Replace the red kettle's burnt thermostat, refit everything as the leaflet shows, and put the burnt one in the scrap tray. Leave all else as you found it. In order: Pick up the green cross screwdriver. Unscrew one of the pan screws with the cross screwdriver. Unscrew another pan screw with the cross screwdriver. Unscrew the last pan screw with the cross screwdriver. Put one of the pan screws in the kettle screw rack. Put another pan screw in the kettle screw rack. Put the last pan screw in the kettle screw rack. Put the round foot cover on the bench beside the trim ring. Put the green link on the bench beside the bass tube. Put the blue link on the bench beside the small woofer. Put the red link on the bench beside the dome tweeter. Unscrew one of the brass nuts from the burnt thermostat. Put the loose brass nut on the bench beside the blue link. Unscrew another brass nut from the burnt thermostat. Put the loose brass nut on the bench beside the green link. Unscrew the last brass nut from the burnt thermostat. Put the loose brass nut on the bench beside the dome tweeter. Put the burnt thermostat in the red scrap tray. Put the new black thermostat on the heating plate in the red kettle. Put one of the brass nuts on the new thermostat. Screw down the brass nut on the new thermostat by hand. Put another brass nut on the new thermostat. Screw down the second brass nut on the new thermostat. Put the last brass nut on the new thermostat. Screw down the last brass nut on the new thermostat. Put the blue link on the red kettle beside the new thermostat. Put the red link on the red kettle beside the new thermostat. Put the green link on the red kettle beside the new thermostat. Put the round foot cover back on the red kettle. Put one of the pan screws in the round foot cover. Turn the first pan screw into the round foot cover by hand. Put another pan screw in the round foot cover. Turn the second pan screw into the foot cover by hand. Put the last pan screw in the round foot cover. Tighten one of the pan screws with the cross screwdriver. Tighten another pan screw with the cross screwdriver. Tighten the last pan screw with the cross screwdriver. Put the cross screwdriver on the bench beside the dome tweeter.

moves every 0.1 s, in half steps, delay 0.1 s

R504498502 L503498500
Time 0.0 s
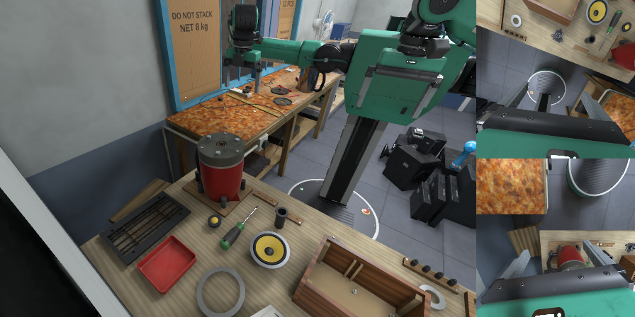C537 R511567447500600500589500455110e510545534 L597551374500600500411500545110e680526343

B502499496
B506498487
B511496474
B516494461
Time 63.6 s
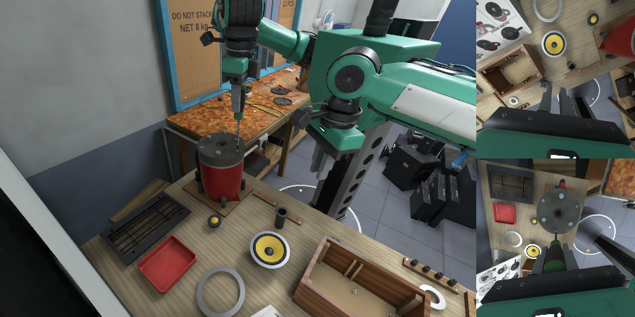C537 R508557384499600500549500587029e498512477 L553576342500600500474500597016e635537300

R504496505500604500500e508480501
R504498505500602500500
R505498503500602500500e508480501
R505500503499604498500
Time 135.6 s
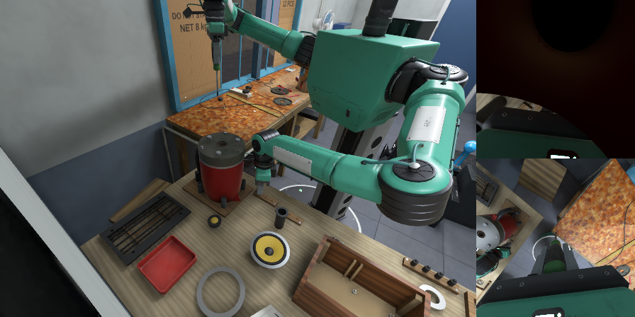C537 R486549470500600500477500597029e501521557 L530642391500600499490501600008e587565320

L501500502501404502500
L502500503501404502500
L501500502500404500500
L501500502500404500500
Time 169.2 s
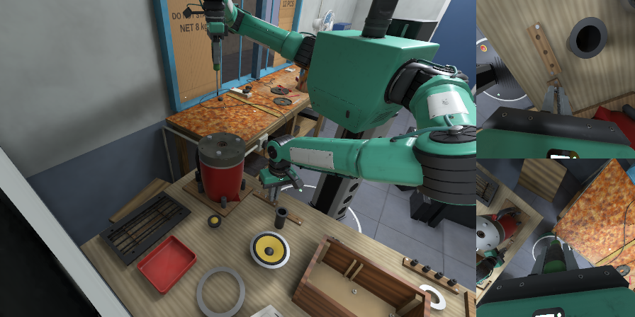C537 R486549470500600500477500597029e501522557 L542641382500600500404500471008e591544315

L503498500500460500500
L503496500500424500500
L503496500500408500500
L500498500500404500500e505512496
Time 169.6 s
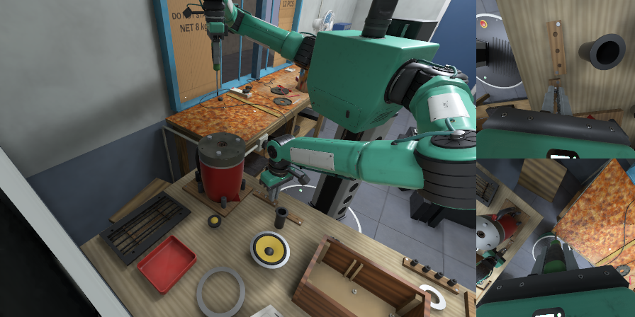C537 R486549470500600500477500597029e501522557 L542641382500600500429501430008e592547314

L500500497498406501500
L500498497498406501500
L503498498500404500500e507518497
L506500498500404500500
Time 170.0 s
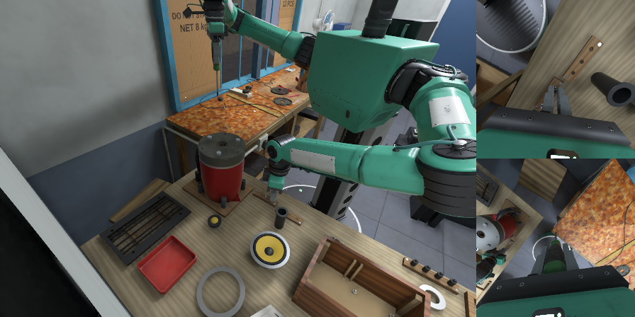C537 R486549470500600500477500597029e501522557 L541641381500600500493500400008e594550313

L506500501500402500500e506516498
L506500501500404500500
L503498500498404501500e504516499
L502498503500416500500
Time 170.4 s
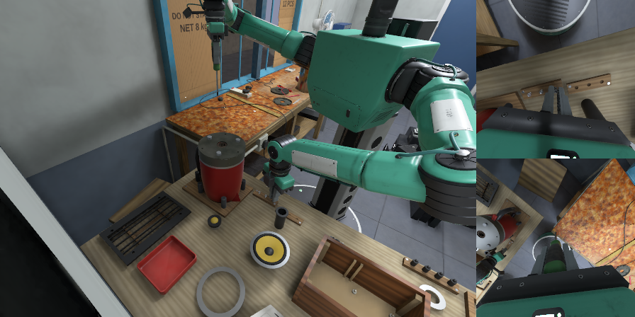C537 R486549470500600500477500597029e501521557 L542641381500600500562500421008e595553313

L500498503500484500500
L498500501500558500500e491486502
L498500501500590500500
L497498500500596500500
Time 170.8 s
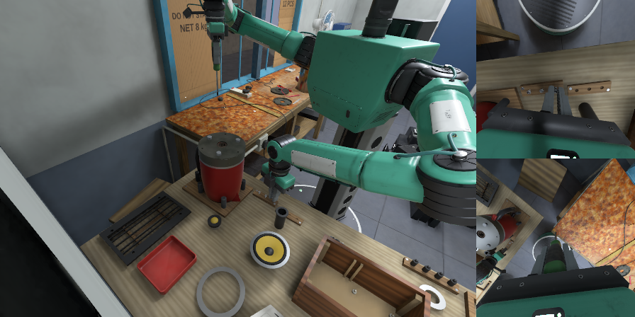C537 R486550470500600500477500597029e501522557 L542641382500600500542500409008e594552313

L500498497501596502500e496480501
L503498495501596502500
L507498497500594500500
L509498498500596500500
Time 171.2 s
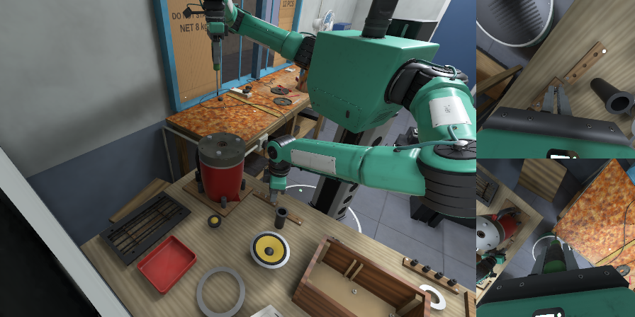C537 R486549470500600500477500597029e501522557 L542641381500600500471500404008e593549313

L507498502500596500500e493484503
L504498505500596500500
L500500503500596500500
L497500500500590500500e491486505
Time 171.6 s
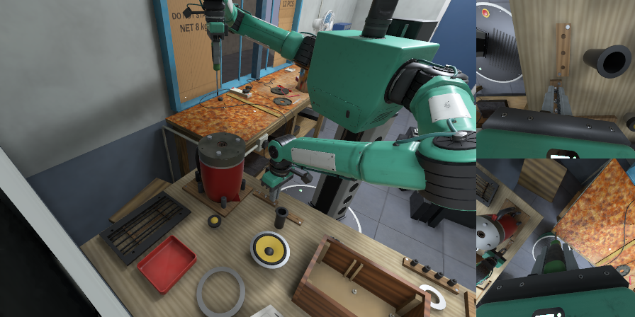C537 R486549470500600500477500597029e501522557 L542641382500600500414500448008e592546314

L498500497500556500500
hold
hold
hold
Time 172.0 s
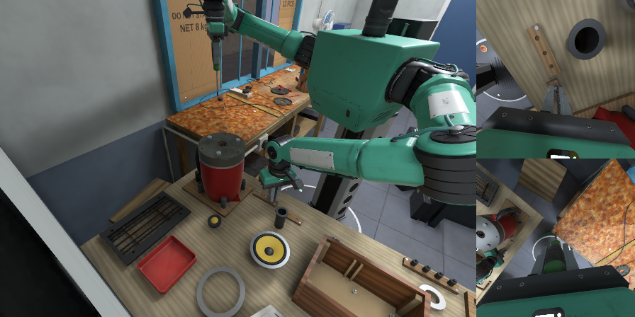C537 R486549470500600500477500597029e501521557 L542641381500600500404500471008e591544315

L503500500
L501502502
L501506502
L503498500
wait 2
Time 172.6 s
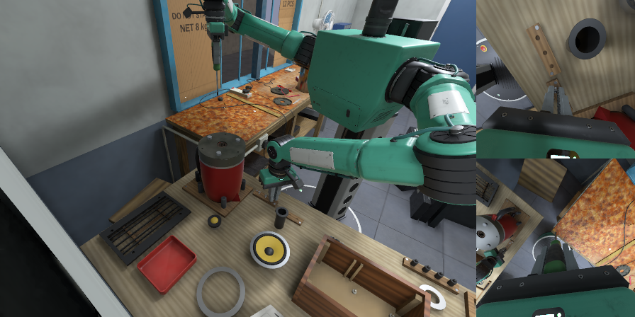C537 R486550470500600500477500597029e501521557 L542641381500600500404500471008e591544315

hold
hold
hold
L501482502500502500500
L501466502
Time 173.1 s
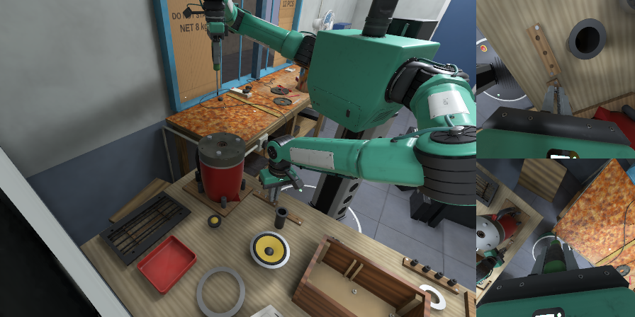C537 R486549470500600500477500597029e501521557 L541640382500600500404500471008e591544315

L503472500
L502488499
L503502500
L503508500
